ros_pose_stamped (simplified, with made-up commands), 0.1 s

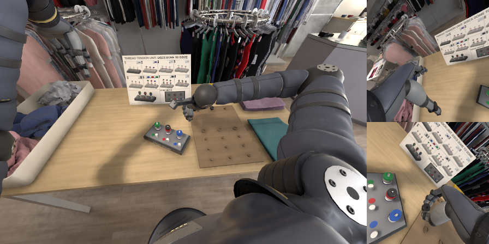R 477 -256 119, 1 -1 -100, 98 -18 1, 18, tips 15 31 123, 23 64 124, 6 65 125, -10 43 55, -22 42 51. L 609 47 377, 0 0 -100, -100 0 0, 96, tips 15 12 123, 21 -106 124, 4 -106 125, -13 -107 122, -28 -104 102. Base. Camera 120 -37 542, 59 -32 -74, -47 -88 0
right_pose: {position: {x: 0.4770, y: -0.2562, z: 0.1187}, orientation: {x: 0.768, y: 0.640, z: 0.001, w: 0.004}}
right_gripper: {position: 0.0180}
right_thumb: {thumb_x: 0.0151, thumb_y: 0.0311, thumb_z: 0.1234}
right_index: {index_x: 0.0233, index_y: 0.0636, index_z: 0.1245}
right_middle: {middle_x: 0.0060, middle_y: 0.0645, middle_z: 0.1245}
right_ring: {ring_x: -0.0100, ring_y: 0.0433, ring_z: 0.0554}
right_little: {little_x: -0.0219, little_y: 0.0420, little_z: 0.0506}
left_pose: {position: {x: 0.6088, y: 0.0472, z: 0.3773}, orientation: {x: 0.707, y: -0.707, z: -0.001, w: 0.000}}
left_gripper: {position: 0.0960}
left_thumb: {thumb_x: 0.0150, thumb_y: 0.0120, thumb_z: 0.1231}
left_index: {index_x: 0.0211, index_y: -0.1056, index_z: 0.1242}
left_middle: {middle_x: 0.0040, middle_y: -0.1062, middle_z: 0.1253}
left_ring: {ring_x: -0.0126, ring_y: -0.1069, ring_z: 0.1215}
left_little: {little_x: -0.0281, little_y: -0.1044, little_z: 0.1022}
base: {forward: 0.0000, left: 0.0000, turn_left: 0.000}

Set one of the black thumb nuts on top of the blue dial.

right_pose: {position: {x: 0.4586, y: -0.2271, z: 0.1215}, orientation: {x: 0.737, y: 0.676, z: -0.001, w: 0.000}}
right_gripper: {position: 0.0035}
right_thumb: {thumb_x: 0.0156, thumb_y: 0.0416, thumb_z: 0.1203}
right_index: {index_x: 0.0226, index_y: 0.0583, index_z: 0.1229}
right_middle: {middle_x: 0.0057, middle_y: 0.0594, middle_z: 0.1228}
right_ring: {ring_x: -0.0101, ring_y: 0.0436, ring_z: 0.0552}
right_little: {little_x: -0.0213, little_y: 0.0415, little_z: 0.0514}
left_pose: {position: {x: 0.6088, y: 0.0471, z: 0.3776}, orientation: {x: 0.707, y: -0.707, z: 0.000, w: 0.000}}
